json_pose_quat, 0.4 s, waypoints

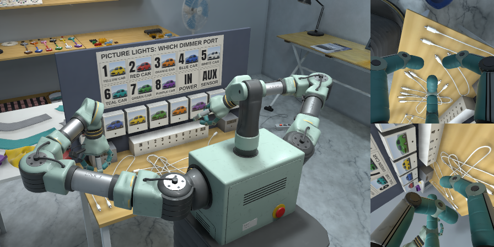R 510 -166 230, 64 44 -63, -76 37 -53, 33, tips 0 28 103, 19 11 147, -19 11 147. L 459 290 156, 0 0 -100, 66 76 0, 31, tips 0 25 133, 20 -11 133, -19 -11 133. Base. Camera -626 583 924, 76 -45 -47, -51 -86 0
{"right": {"position": [0.510, -0.166, 0.230], "rotation": [0.431, -0.560, 0.706, -0.032], "gripper": 0.033, "thumb": [0.000, 0.028, 0.103], "index": [0.019, 0.011, 0.147], "middle": [-0.019, 0.011, 0.147]}, "left": {"position": [0.459, 0.290, 0.156], "rotation": [0.002, 0.350, 0.937, -0.001], "gripper": 0.031, "thumb": [0.000, 0.025, 0.133], "index": [0.020, -0.011, 0.133], "middle": [-0.019, -0.011, 0.133]}, "base": [0.000, 0.000, 0.000]}

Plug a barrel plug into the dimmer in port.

{"right": {"position": [0.510, -0.165, 0.229], "thumb": [0.000, 0.028, 0.102]}, "left": {"position": [0.449, 0.307, 0.067], "rotation": [0.000, 0.102, 0.995, -0.001], "gripper": 0.028, "thumb": [0.000, 0.022, 0.133]}}
